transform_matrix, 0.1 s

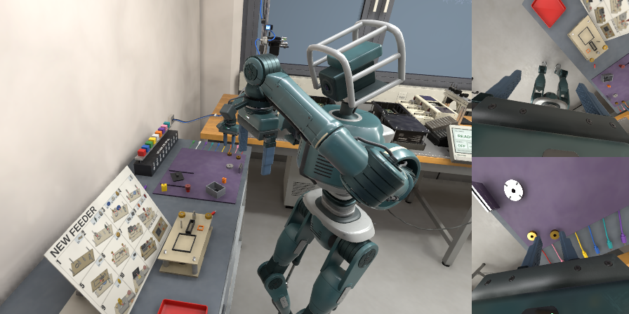R 109 -686 86, 0 1 -100, 64 -77 -1, 35. L 403 105 476, 0 0 -100, 0 -100 0, 110. Base. Camera 721 656 824, -39 -79 -48, -91 41 5
right matrix: 0.770 0.638 -0.003 0.109 0.638 -0.770 0.007 -0.686 0.002 -0.007 -1.000 0.086; gripper: 0.035
left matrix: 1.000 0.001 0.000 0.403 0.001 -1.000 -0.001 0.105 0.000 0.001 -1.000 0.476; gripper: 0.110
base: 0.000 0.000 0.000

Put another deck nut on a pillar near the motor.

right matrix: 0.801 0.598 -0.004 0.095 0.598 -0.801 0.004 -0.702 -0.001 -0.006 -1.000 0.075
left matrix: 1.000 0.001 0.000 0.403 0.001 -1.000 0.000 0.105 0.000 0.000 -1.000 0.476
